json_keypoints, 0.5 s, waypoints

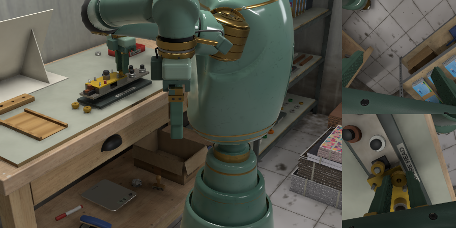R 377 -153 106, 0 0 -100, -67 74 0, 24. L 184 577 276, 0 0 -100, 0 100 0, 110. Base. Camera 181 1317 638, 2 -90 -43, -100 -2 -1
{"right": {"points": [376.9, -152.5, 225.7, 391.8, -169.1, 105.8, 362.4, -137.0, 105.6]}, "left": {"points": [184.1, 577.0, 396.2, 184.0, 642.1, 276.2, 184.0, 512.1, 276.1]}, "base": [0.0, 0.0, 0.000]}

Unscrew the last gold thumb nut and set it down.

{"right": {"points": [366.7, -123.4, 252.3, 372.0, -139.7, 132.4, 361.7, -108.7, 132.2]}, "left": {"points": [184.4, 577.5, 396.0, 184.4, 642.5, 276.0, 184.3, 512.5, 276.0]}, "base": [0.1, 0.0, 0.001]}
